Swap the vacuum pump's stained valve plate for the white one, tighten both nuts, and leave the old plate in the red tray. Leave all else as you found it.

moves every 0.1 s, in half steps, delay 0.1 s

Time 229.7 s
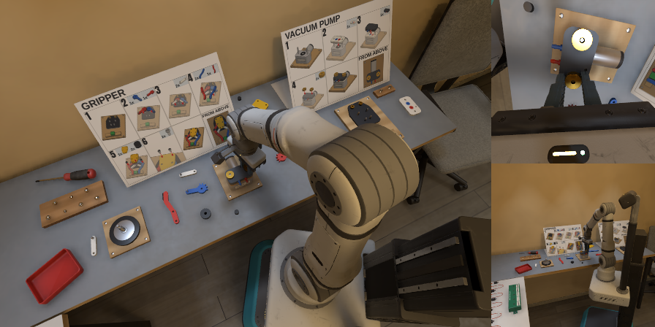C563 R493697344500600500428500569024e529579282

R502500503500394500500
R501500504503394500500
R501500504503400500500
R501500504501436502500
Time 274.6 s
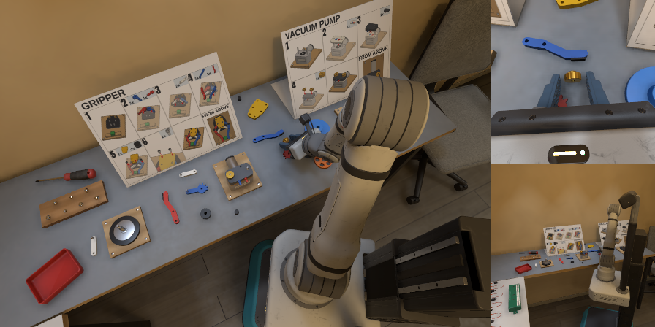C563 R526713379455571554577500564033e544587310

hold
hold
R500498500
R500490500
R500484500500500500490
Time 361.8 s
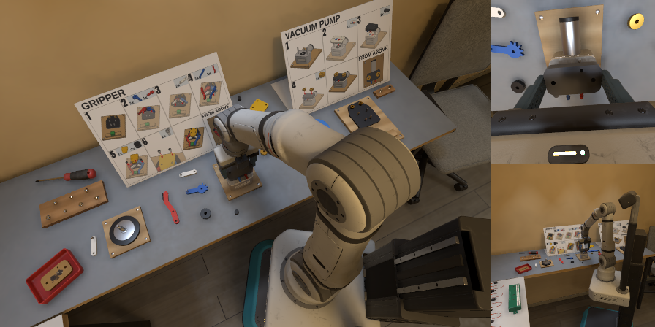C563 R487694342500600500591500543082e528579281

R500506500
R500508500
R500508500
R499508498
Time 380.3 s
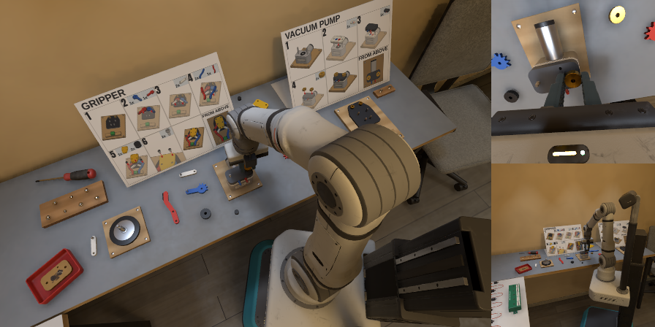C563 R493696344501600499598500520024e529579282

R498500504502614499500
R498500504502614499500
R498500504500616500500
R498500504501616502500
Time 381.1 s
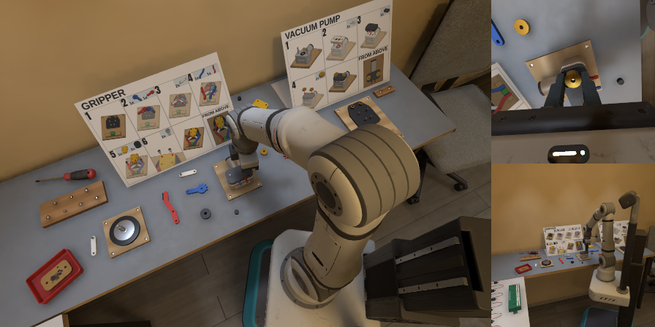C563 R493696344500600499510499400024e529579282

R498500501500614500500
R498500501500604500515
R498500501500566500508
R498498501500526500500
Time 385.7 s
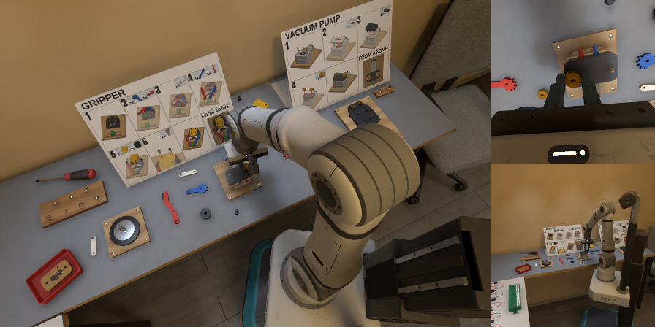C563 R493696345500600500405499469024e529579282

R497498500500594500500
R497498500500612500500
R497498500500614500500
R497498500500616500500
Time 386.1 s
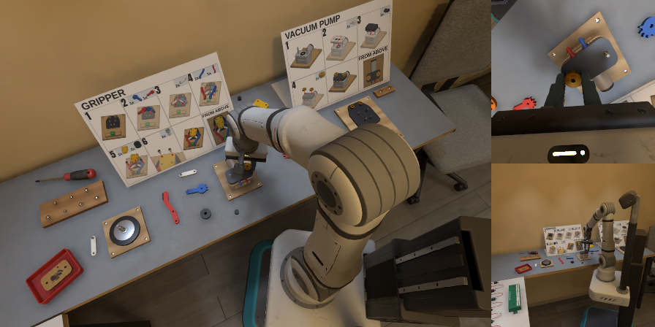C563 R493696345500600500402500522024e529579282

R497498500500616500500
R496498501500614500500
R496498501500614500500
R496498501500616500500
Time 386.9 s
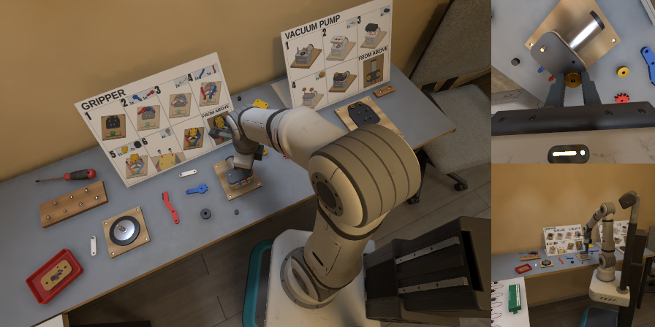C563 R493696345501600500532500595024e529579282

R495498504501616502500
R495498504501616502500
R495498504501614502500
R495498504501614502500
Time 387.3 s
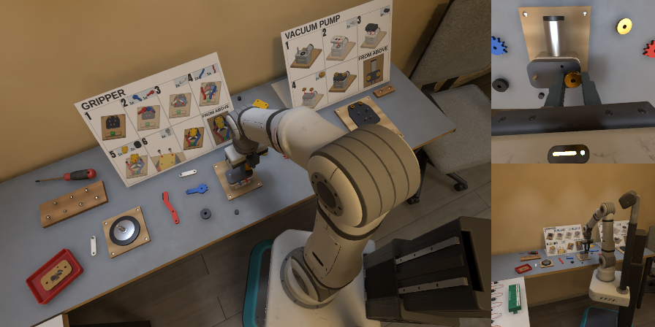C563 R493696344501600499592500539024e529579282

R498498504500616500500
R498498504500616500500
R498498504502614499500
R498498504502614499500
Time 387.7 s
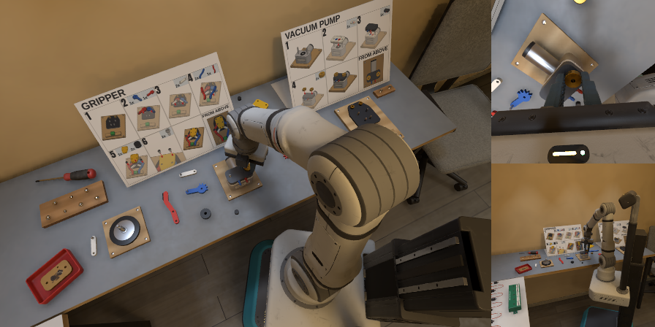C563 R493696344500600499591499458024e529579282

R498498504502616499500
R500498503500616500500
R500498503500614500500
R500498503500614500500
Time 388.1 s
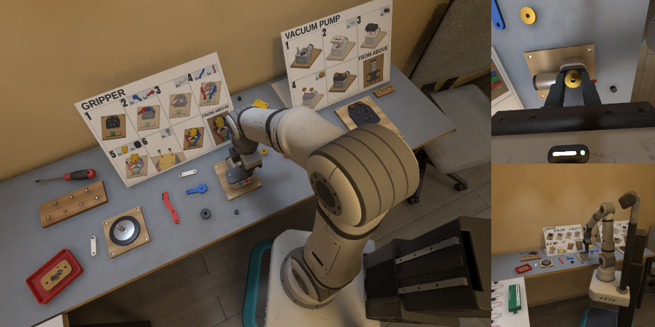C563 R493696344500600499530499405024e529579282

R500498503500616500500
R500498503500614500500
R498498501500606500515
R500498500500568500508
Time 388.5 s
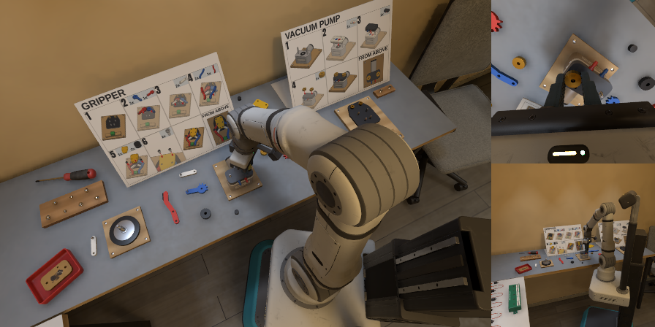C563 R493696344499600499449499414024e529579282

hold
R500498500
R500500500500492500500
R500500500500454500500
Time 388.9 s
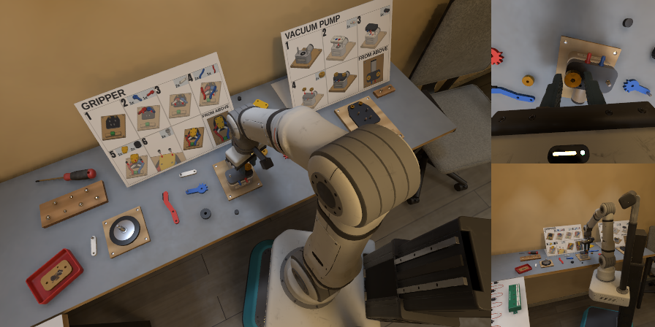C563 R493696344499600500426499433032e529579282

R500500500500412500500
R500498500502390499500
R500500500502386499500
R499500498500386500500
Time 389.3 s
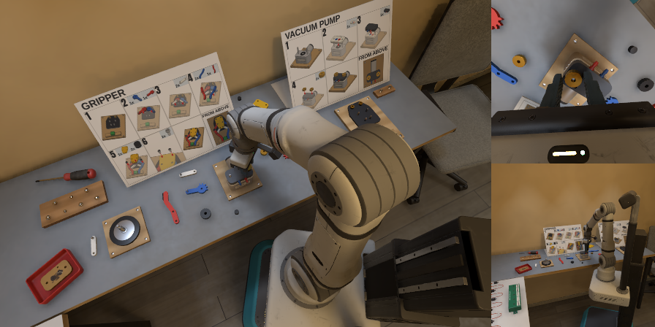C563 R493696345500600500470500405032e529579282

R500500500498388501500
R500500500500388500500
R500500500500386500500
R500500500500386500500
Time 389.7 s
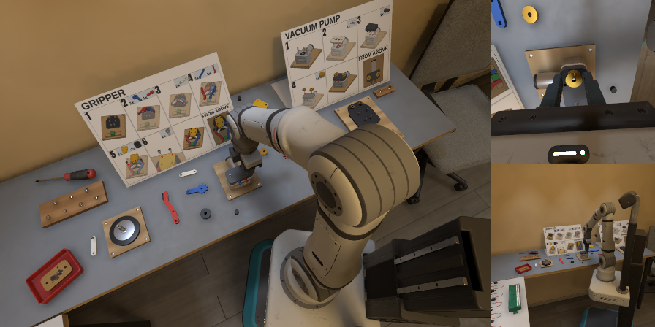C563 R493696345500600500551500414032e529579282

R501498502500388500500
R500498500500388500500
R500500500500386500500
R500500500500386500500
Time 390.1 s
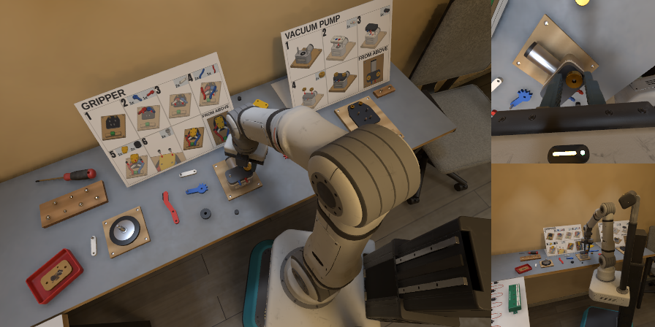C563 R493696345500600500598500480032e529579282

R500500500500386500500
R500500500500386500500
R500500500500388500500
R500500500500388500500
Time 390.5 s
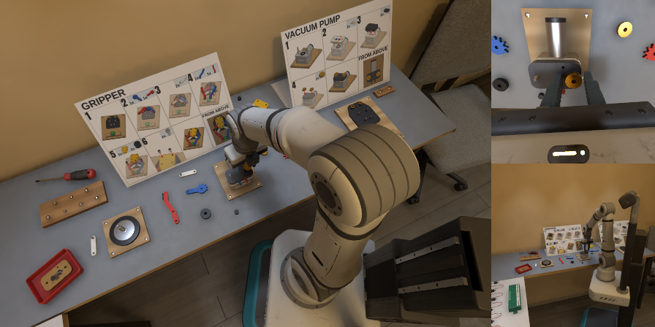C563 R493696345500600500580500560032e529579282

R500500500500386500500
R500500500500386500500
R500498500500386500500
R500498500501386502500
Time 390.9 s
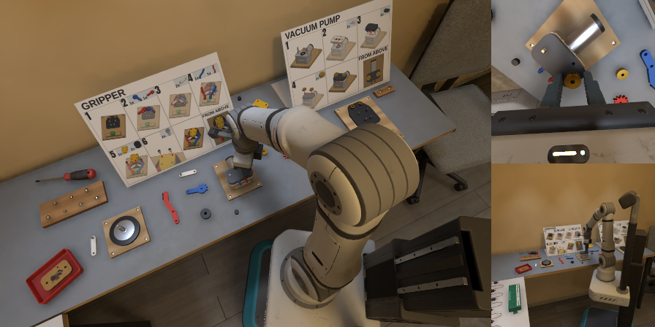C563 R493696345500600500510500600032e529579282

R500500500501388502500
R500500500500388500500
R500500500500386500500
R500500500500386500500
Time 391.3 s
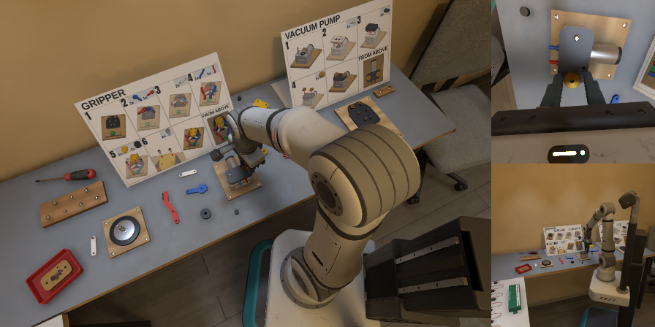C563 R493696345499600500433500574032e529579282

R500500500500388500500
R500500500501388502500
R500500500501394502500
R500500500500432500500
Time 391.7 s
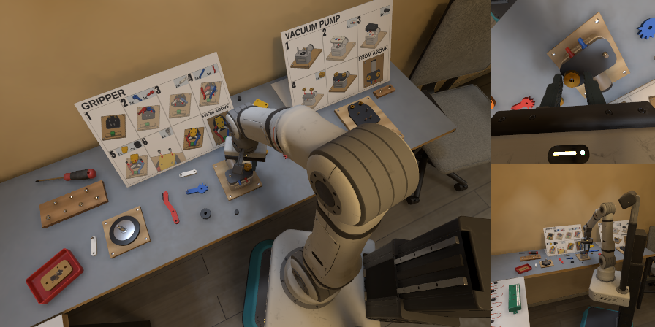C563 R492696345499600500400499500032e529579282

R500500500500474500500
hold
R500500500500502500489
R500500500
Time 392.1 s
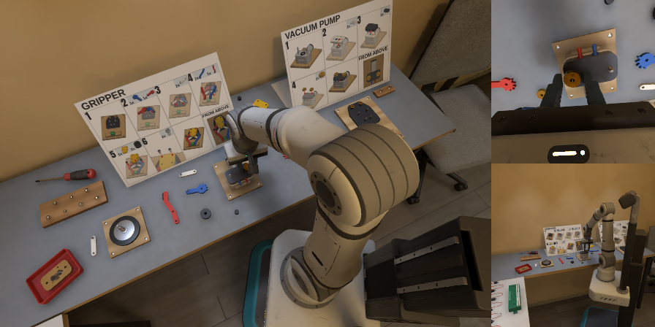C563 R493696345499600500405499470032e529579282

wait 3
R497500500500500500495
hold
hold
R497500500500546500500
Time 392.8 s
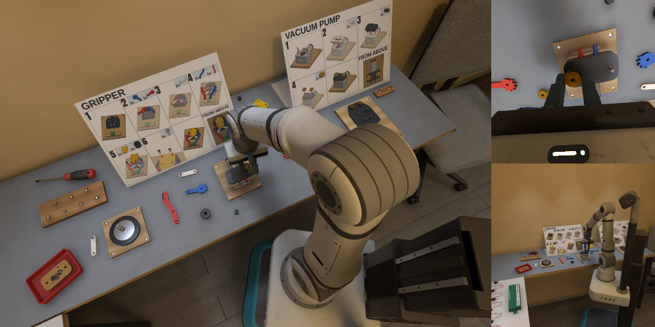C563 R493696345500600500405499470024e529579282

R497500500500592500500
R497500500500612500500
R497500500500614500500
R497500500500616500500
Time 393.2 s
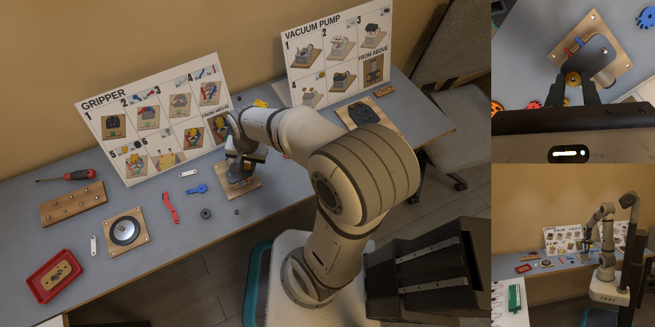C563 R493696345500600500405500532024e529579282

R497498500500616500500
R494498499500616500500
R494498499500614500500
R496498501500614500500
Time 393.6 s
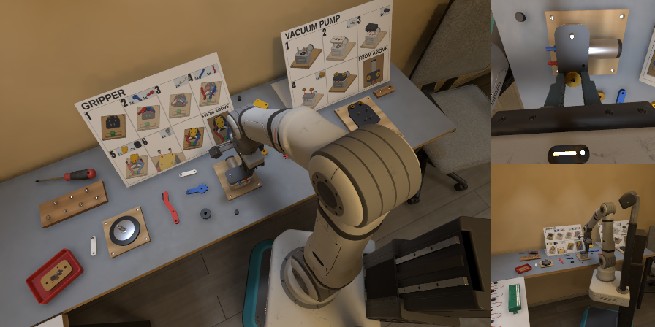C563 R493696345500600500461500592024e529579282

R496498501500616500500
R494498502501616502500
R494498502501614502500
R494498502501614502500
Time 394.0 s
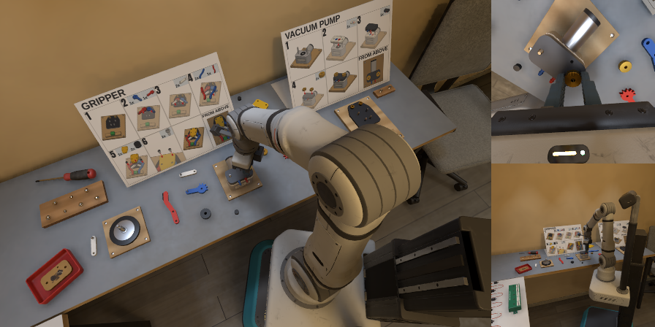C563 R493696345501600500542500591024e529579282

R495498504501616502500
R495498504501616502500
R495498504501616502500
R496498505501614502500
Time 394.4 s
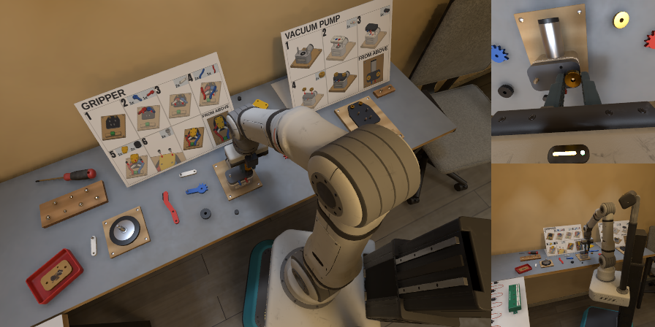C563 R493696344501600499596499530024e529579282

R496498505501614502500
R498498504502616499500
R498498504502616499500
R498498504502614499500
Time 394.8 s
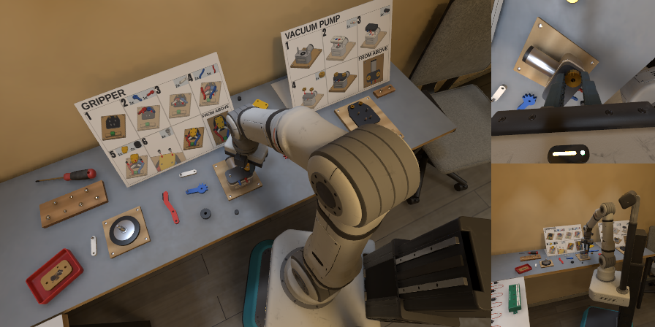C563 R493696344501600499586499449024e529579282

R498498504501614502500
R500498503501616502500
R500498503500616500500
R500498503500614500500
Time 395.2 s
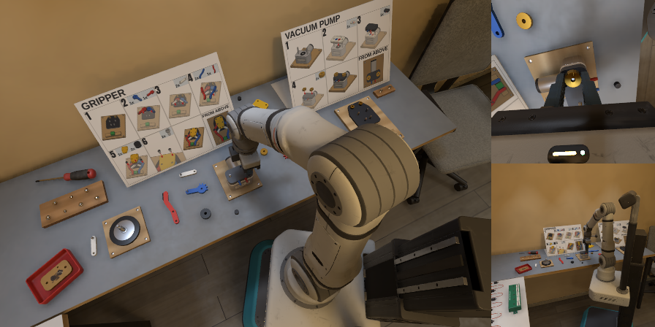C563 R493696344500600499519499402024e529579282

R500498503502614499500
R501498502500614500500
R500498500500606500514
R500498500500566500508
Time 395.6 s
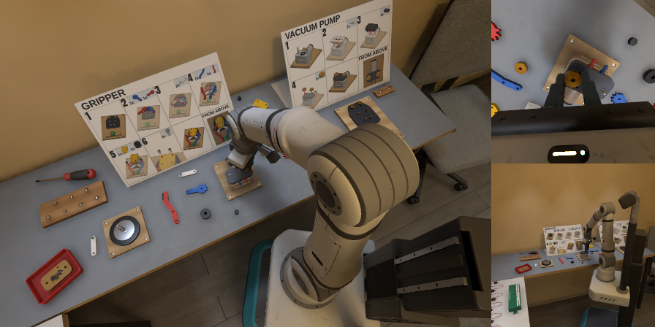C563 R493696344499600500440499420024e529579282

R500498500500524500500
hold
R500500500500492500500
R500500500500454500500
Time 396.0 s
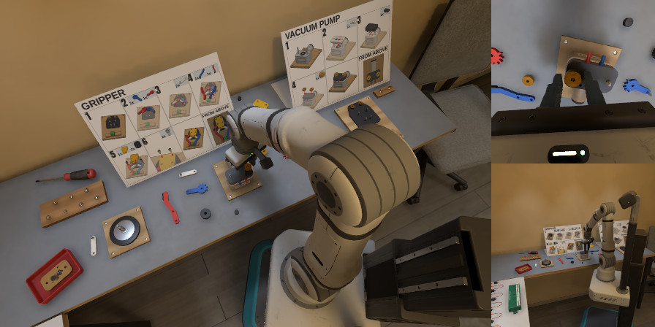C563 R493696345499600500426499433032e529579282

R500500500500412500500
R500500500500390500500
R500500500500386500500
R500500500500386500500
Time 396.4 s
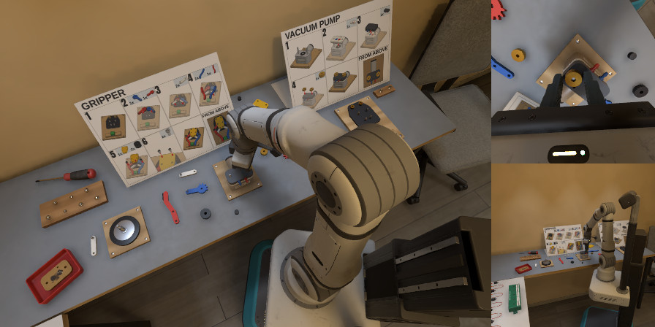C563 R493696345499600499480499402032e529579282

R500500500500386500500
R500498500500388500500
R500498500500388500500
R500500500500386500500
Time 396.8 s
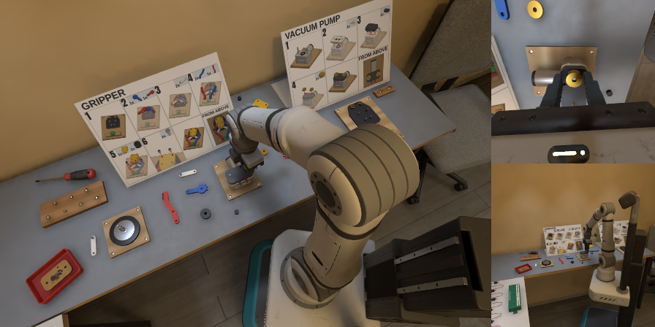C563 R493696345500600499559499420032e529579282

R500500500500386500500
R500500500500386500500
R500500500500386500500
R500500500500388500500
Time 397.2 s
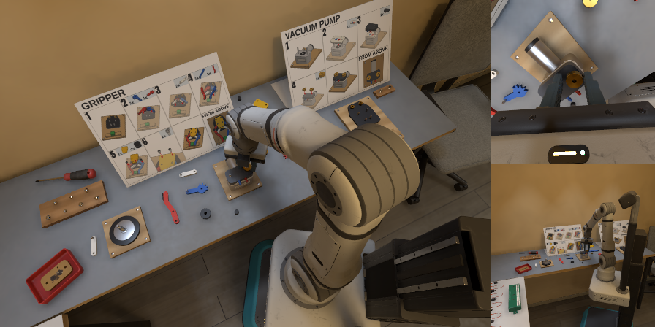C563 R493696345500600500600500491032e529579282

R500500500500388500500
R500500500500386500500
R500500500500386500500
R500500500500386500500
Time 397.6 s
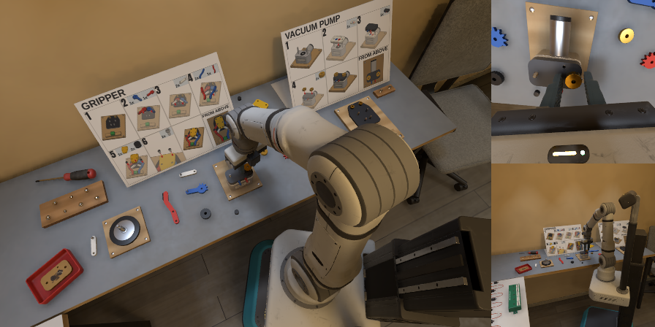C563 R493696345500600500574500568032e529579282

R502498499500386500500
R502498499500388500500
R500500500500388500500
R498500501500386500500
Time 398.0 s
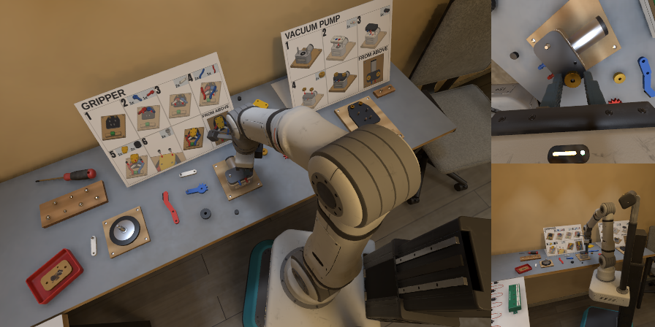C563 R493696345500600500499500600032e529579282

R498500501500386500500
R500500500500386500500
R500500500500386500500
R500500500501388502500
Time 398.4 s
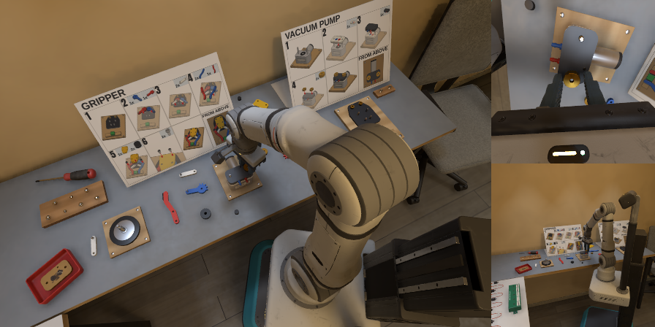C563 R492696345500600500425500566032e529579282

R500500500501388502500
R502500499500386500500
R500500500500394500500
R500500500500434500500
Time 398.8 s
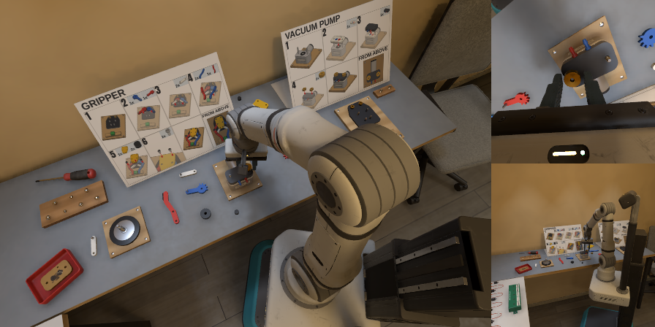C563 R493696345500600500401500489032e529579282

R500498500500476500500
R500498500500496500500
R500500500500500500483
hold
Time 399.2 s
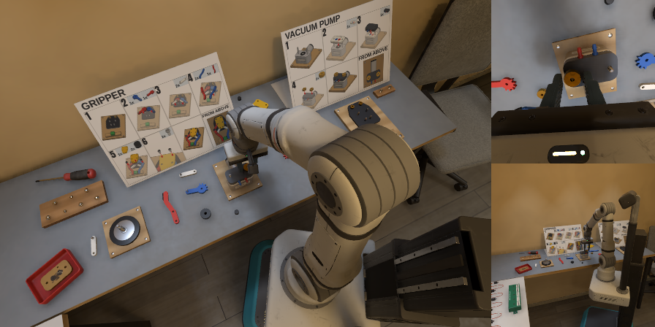C563 R493696345499600500405499470032e529579282

hold
hold
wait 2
R499500498500546500500
R499500498500592500500
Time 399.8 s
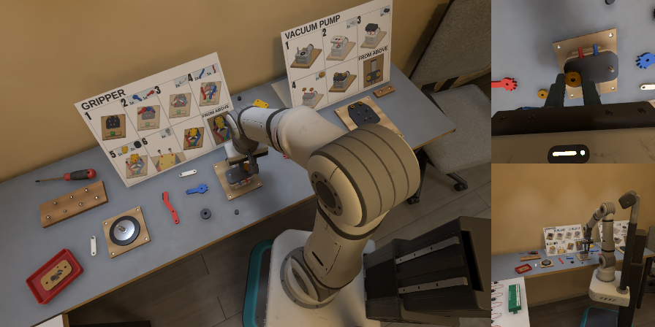C563 R493696345500600500405500470024e529579282

R499500498500610500500
R497500500500612500500
R497500500500612500500
R497500500500612500500
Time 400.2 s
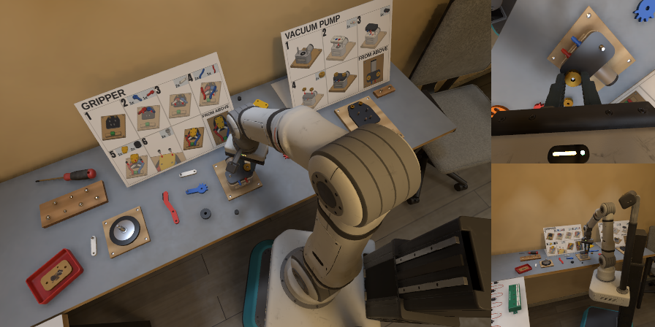C563 R493696345500600500405500531024e529579282

R497500500500612500500
R496500501500614500500
R496500501500614500500
R496500501500612500500
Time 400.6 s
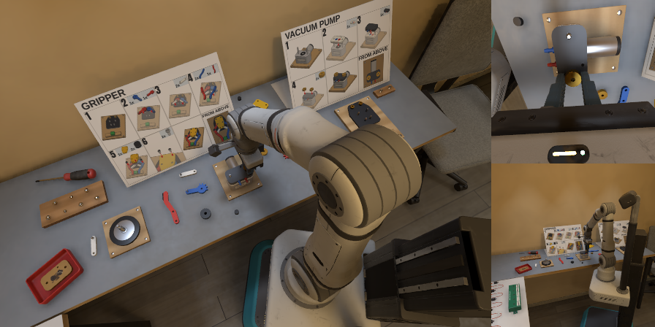C563 R493696345500600500467500595024e529579282

R496500501500612500500
R494500502501612502500
R495500504501612502500
R495500504501614502500
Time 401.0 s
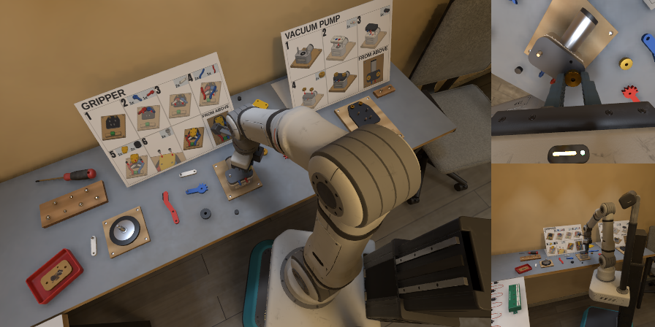C563 R493696345501600500547499588024e529579282

R495500504501614502500
R495500504501612502500
R496498505501612502500
R498498504501614502500
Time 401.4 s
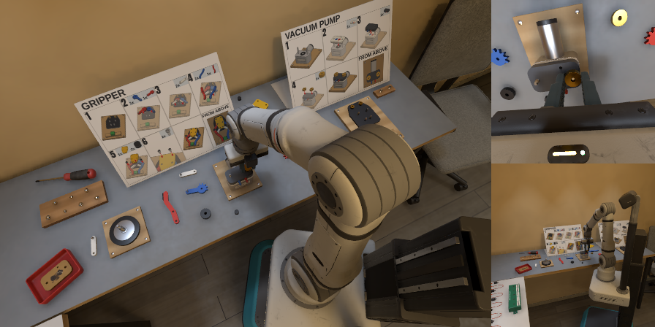C563 R493696344501600499597499526024e529579282

R498498504501614502500
R498498504502608499500
R498498504502590499500
R498498504500572500500
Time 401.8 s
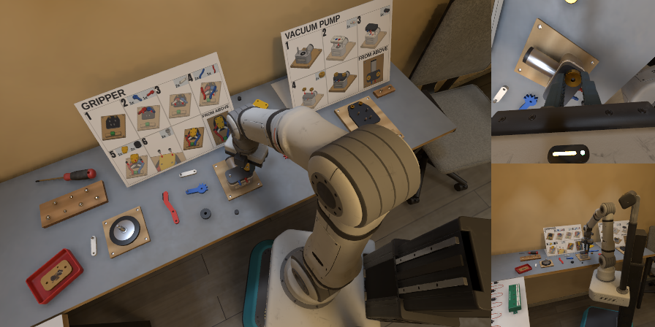C563 R493696344500600499586499448024e529579282

R500498503501562502500
R500498503501558502500
R498498501501544502500
R498498501500530500500
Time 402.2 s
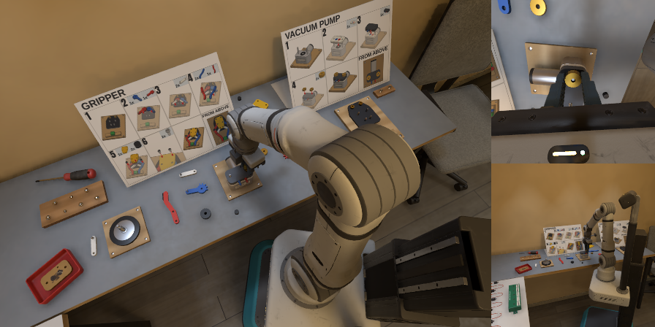C563 R493696344500600499553499415024e529579282

R498500501500524500500
R498500501500522500500
R498500501500522500500
R500500503500520500500
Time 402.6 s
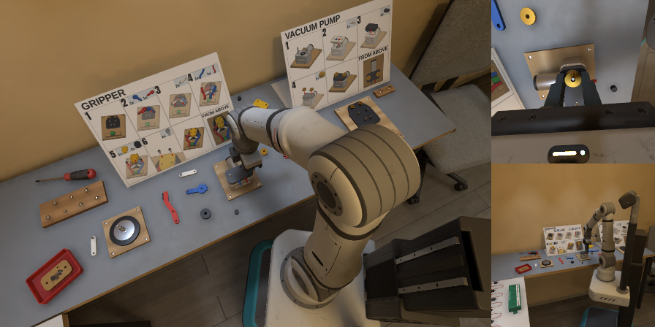C563 R493696344500600499537499407024e529579282

hold
hold
R498500501502502499500
hold
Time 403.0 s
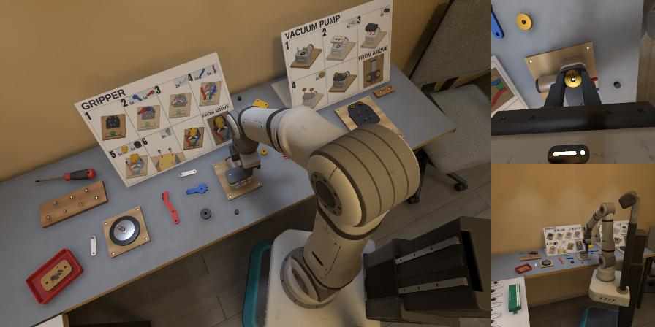C563 R493696344500600499529499404024e529579282

hold
R498498501501520502500
R498498501501540502500
R500498503500548500500
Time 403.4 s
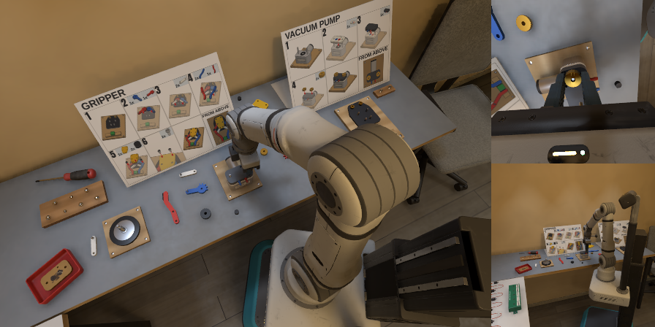C563 R493696344500600499523499403024e529579282

R500498503500544500500
R500500503500530500500
hold
hold
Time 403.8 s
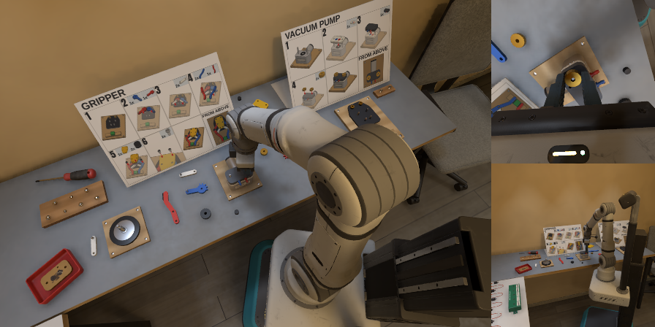C563 R493696344500600499495499400024e529579282

R500500500500500500500
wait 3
R500500500500500500515
R500500500500500500512
hold
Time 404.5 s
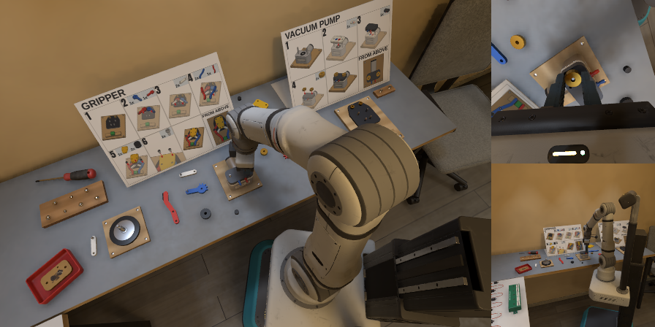C563 R493696344500600499494499400024e529579282

hold
hold
R498488501
R500474503501500502506
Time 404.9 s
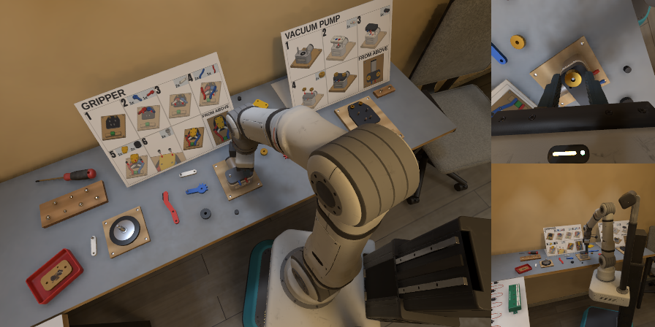C563 R493696344500600499494499400036e529579282

R507470512501490502500
R517476527500474500500
R524486542500452500500
R528494549500432500500
